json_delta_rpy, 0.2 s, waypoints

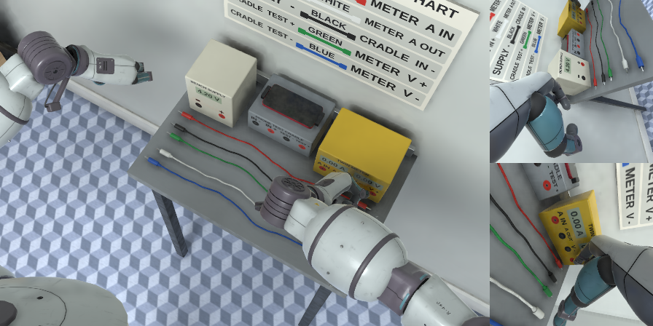R 650 -231 70, -1 -64 -77, 100 -1 0, 78, tips 22 -9 153, 22 123 155, 8 54 93. L 679 395 141, 43 24 -87, -49 87 0, 19, tips 24 -30 133, 26 -85 135, 9 -54 93. Base. Camera 156 -221 1290, 36 20 -91, 49 -87 0

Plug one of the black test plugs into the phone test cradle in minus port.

{"right": {"position": {"x": 1.4, "y": -0.4, "z": -2.1}, "rotation": {"roll": 0.7, "pitch": -0.3, "yaw": 0.0}, "grip": 0.56, "thumb": {"thumb_x": 0.0, "thumb_y": 8.0, "thumb_z": 1.0}, "index": {"index_x": 0.0, "index_y": -6.0, "index_z": 0.0}, "middle": {"middle_x": -0.2, "middle_y": -0.1, "middle_z": -0.7}}, "left": {"thumb": {"thumb_x": -0.1, "thumb_y": 0.1, "thumb_z": 0.0}, "index": {"index_x": 0.0, "index_y": -0.1, "index_z": 0.0}, "middle": {"middle_x": 0.0, "middle_y": 0.0, "middle_z": 0.1}}, "base": {"forward": 0.1, "left": 0.0, "turn_left": 0.0}}
